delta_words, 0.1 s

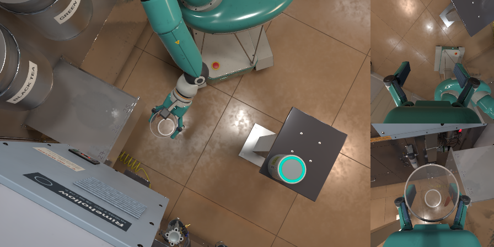R -84 1095 71, -45 64 -62, -81 0 59, 75. L 622 967 245, 0 100 0, -96 0 -29, 96. Camera 1228, -1 100 8, 100 1 0

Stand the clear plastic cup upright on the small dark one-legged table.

R right 56 down 2 near 10 ccw 6 close 2 L right 0
